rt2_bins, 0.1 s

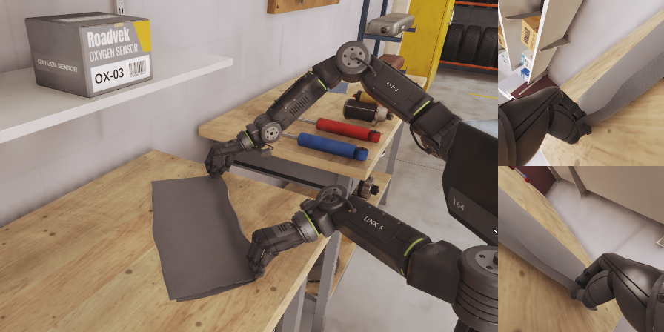R 626 -438 927, 38 0 -93, 93 0 38, 0, tips 13 29 104, 18 40 105, 4 41 104, -11 39 103, -24 39 92. L 626 -42 928, 38 0 -92, -92 0 -38, 0, tips 12 -28 104, 18 -39 104, 3 -37 105, -11 -38 103, -24 -40 92. Camera 837 548 1465, -27 -85 -45, -96 28 5

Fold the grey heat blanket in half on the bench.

0 128 128 128 128 128 128 255 128 128 128 128 128 128 128 128 128 128 128 128 128 128 128 128 128 128 128 128 128 255 128 128 128 128 128 128 128 128 128 128 128 128 128 128 128
